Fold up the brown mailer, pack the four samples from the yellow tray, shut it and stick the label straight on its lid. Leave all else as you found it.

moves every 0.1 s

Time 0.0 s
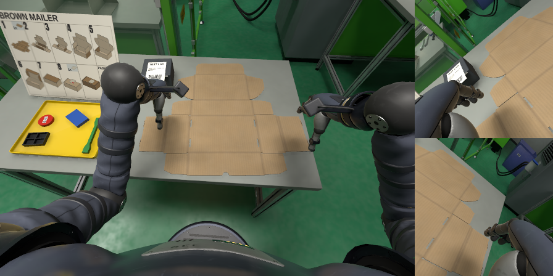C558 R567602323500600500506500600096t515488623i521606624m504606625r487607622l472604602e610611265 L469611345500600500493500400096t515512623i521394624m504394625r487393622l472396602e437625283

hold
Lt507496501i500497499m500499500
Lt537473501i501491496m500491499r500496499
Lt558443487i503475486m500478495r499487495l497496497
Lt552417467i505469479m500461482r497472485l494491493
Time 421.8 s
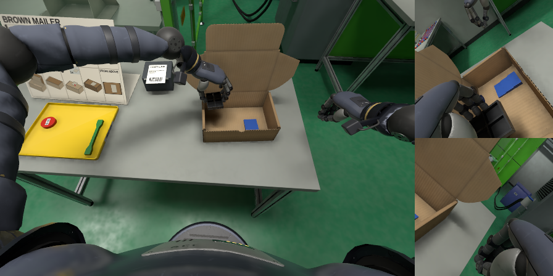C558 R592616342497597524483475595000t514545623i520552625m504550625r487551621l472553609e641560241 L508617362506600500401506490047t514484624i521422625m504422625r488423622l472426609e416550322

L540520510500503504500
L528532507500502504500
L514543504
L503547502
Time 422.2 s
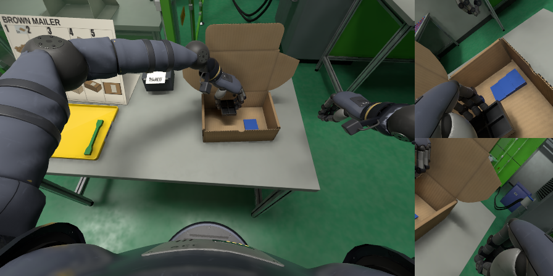C558 R592616342496597524483475595000t514545623i520552625m504550625r487551621l472553609e640560241 L521632366500600499400500494047t514484624i520422625m504422625r488423621l472426609e433557327

L498541501
L497529501
L499515500
L500505500501500500500
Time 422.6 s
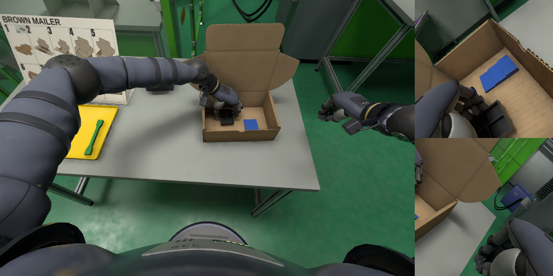C558 R592616342497597524483475595000t514545623i520552625m504550625r487551621l472553609e641560241 L521643366500600500400500494047t514484624i520422625m504422625r488423621l472426609e436566326

hold
Lt502480496
hold
hold
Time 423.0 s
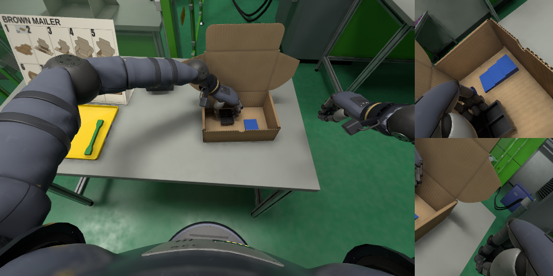C558 R592616342497597524483475595000t514545623i520552625m504550625r487551621l472553609e641560241 L521643366500600500400500494047t515484624i520422625m504422625r488423621l472426609e436566326

L500500499
L499502497
L499504496
L499504498
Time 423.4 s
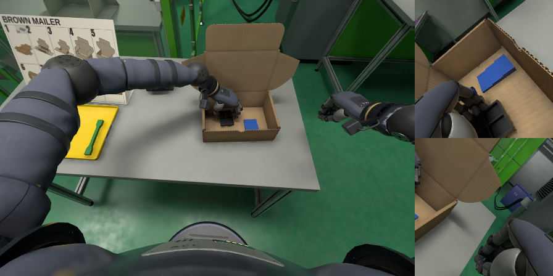C558 R592616342496597524483475595000t514545623i520552625m504550625r487551621l472553609e641560241 L520644365500600500400500494047t515484624i520422625m504422625r488423621l472426609e435566326

L500504500
L501503500
L501503499
L500500500
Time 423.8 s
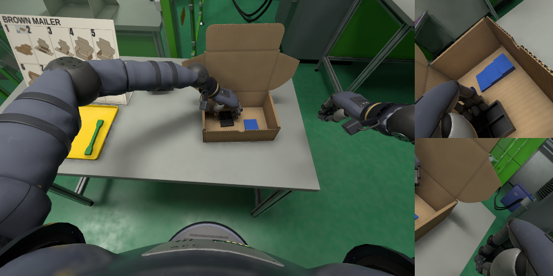C558 R592616342497597524483475595000t514545623i520552625m504550625r487551621l472553609e641560241 L521645365500600500400500494047t516484624i520422625m504423625r488423621l472426609e435567326

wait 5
Lt499487498i500507499m500505499r500501500
Lt500497500i500502500m500501500
Lt500501500i500499500m500499500r500499500l500499500
Lt500502500i500497500m500497500r500497500l500497500
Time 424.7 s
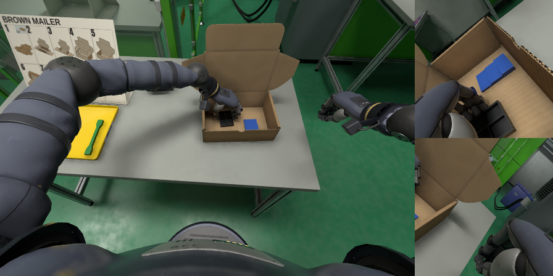C558 R592616342496597524483475595000t514545623i520552625m504550625r487551621l472553609e641560241 L521645365500600500400500494049t516486624i520421626m504422625r488423621l472426609e435567326

Lt500503500i500496500m500496500r500496500l500496500
Lt500505500i500495500m500495500r500494500l500492500
L500500499l501493500
Lt500502500i500498500
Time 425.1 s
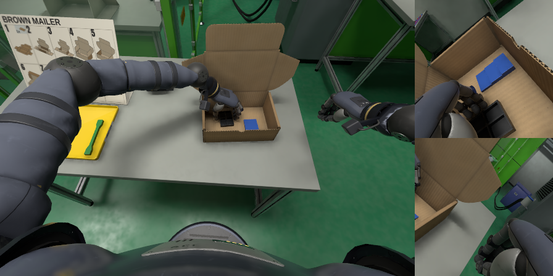C558 R592616342496597524483475595000t514545623i520552625m504550625r487551621l472553609e641560241 L521645365500600500400500494059t516490624i521416626m504417625r488417621l472418609e435567326

Lr500498501l500496500
hold
hold
L501488500l500499500
L502474500
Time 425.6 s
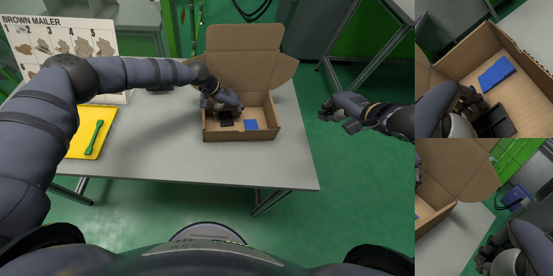C558 R592616342496597524483475595000t514545623i520552625m504550625r487551621l472553609e641560241 L521642365500600500400500494059t516490624i521416626m504416625r488415622l472414609e435566326

L499460499
L495452497
L487453494500499499500
L477462490499497498500
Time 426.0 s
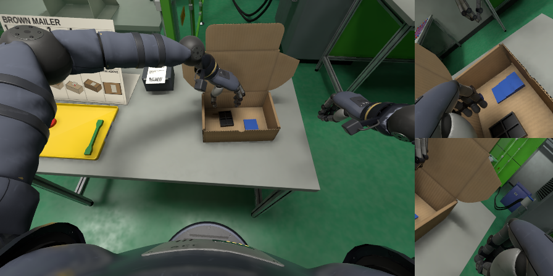C558 R592616342496597524483475595000t514545623i520552625m504550625r487551621l472553609e640560241 L517622363501600501400501492059t516490624i521416626m504416625r488415622l473413609e428553326

L463476490499496497500
L453487492500495497500
L448494494500495497500
L447496496500496497500
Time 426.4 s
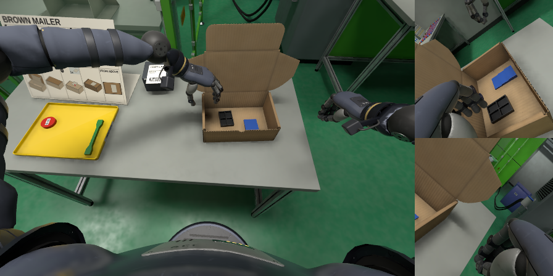C558 R592616342496597524483475595000t514545623i520552625m504550625r487551621l472553609e641560241 L500617360505600501401505486059t516490624i521416626m504416625r488415622l473413609e409548318

L447496497500497498500
L448496497500497498500
L448497497499496498500
L447498498499495498500
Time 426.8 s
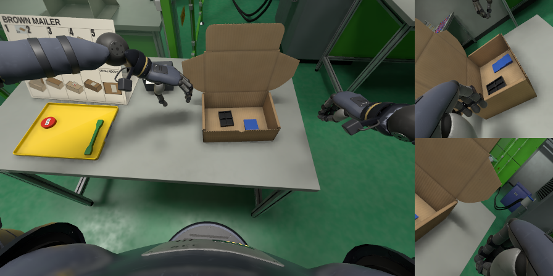C558 R592616342496597524483475595000t514545623i520552625m504550625r487551621l472553609e641560241 L474615359509600502403510479059t516490624i521416626m504416625r488415622l473413609e390550306

L447500498500493498500
L447501498500491499500
L447501497500491500500
L447501497500491500500t499502500i500499500m500498500r500499500l500498500
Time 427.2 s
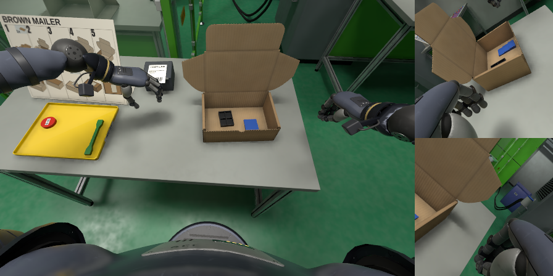C558 R592616342496597524483475595000t514545623i520552625m504550625r487551621l472553609e641560241 L450615358511599504406511467059t515490624i521416626m504416625r488415622l473413609e377552291

L447501499500490500500
L446502500500490500500l500499500
L447503500500491499500r500499500
L448503500500491499500
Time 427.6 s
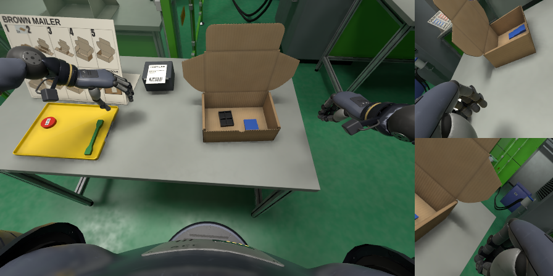C558 R592616342496597524483475595000t514545623i520552625m504550625r487551621l472553609e641560241 L430616358511599506411513455062t515492624i521415626m504414625r488414622l473412609e370553277

L449504500500491500500
L449505500500490500500
L447504500500490500500
L446504500500491500500t500502500i500498500m500498500r500498500l500498500
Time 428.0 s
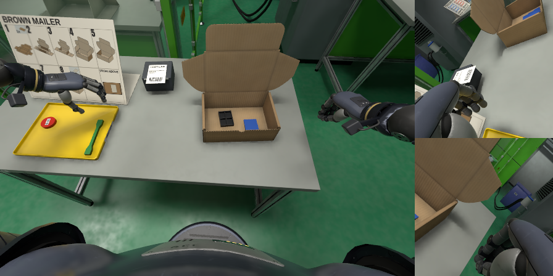C558 R592616342496597524483475595000t514545623i520552625m504550625r487551621l472553609e641560241 L404618358511599507420513441063t515492624i521415626m504414625r488414622l473412609e367554268

L446504502500490501500
L447505503498490502500
L448506504498490502500
L448507504498489502500
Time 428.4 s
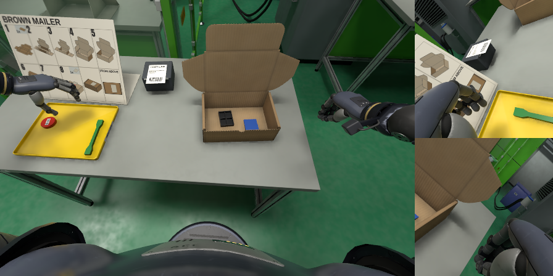C558 R592616342496597524483475595000t514545623i520552625m504550625r487551621l472553609e641560241 L383620359509599507428511431066t515494624i521413626m504413625r487412622l472410609e366555266

L448509502498489503500e501499507
L448510501497490503500t500502500i500497500m500498500r500498500l500498499
L449514502497489503500
L454519503496490503500
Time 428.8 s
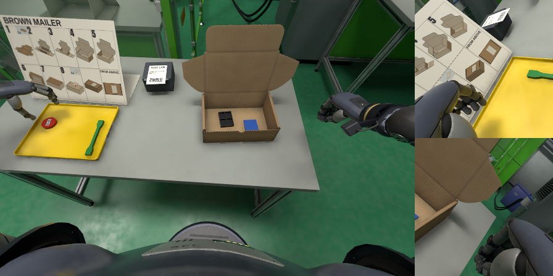C558 R592617342496597524483475595000t514545623i520552625m504550625r487551621l472553609e641560241 L357627360504600503442505419069t515495624i521411626m504411625r487411622l472409608e368556270

L465520503496492504500l500499500
L478519503497495503500l500501501
L489511502l500501500
hold
